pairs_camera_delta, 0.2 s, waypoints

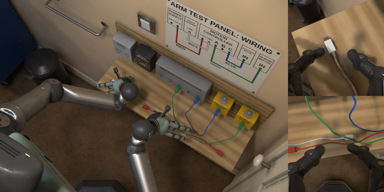R 103 101 1329, 46 -10 88, 76 56 -33, 37, tips 0 -28 145, 23 102 129, 0 27 146, -23 102 129. L -131 -72 1531, -30 -23 92, 90 -40 19, 38, tips 0 29 145, 23 -103 129, 0 -27 146, -23 -103 129. Base. Camera 1395, -5 -42 -91

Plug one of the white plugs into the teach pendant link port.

R: position x=+0 y=+0 z=+0 grip=-1 thumb thumb_x=+0 thumb_y=+0 thumb_z=-1 index index_x=+0 index_y=+0 index_z=+0 middle middle_x=+0 middle_y=+0 middle_z=+0 ring ring_x=+0 ring_y=+0 ring_z=+0 | L: position x=-13 y=-10 z=+5 rotation rx=+0.0 ry=-0.5 rz=+0.2 grip=+1 thumb thumb_x=+0 thumb_y=-1 thumb_z=+0 index index_x=+0 index_y=+0 index_z=+0 middle middle_x=+0 middle_y=+0 middle_z=+0 ring ring_x=+0 ring_y=+0 ring_z=+0 | base forward=+0 left=+0 turn_left=+0.0
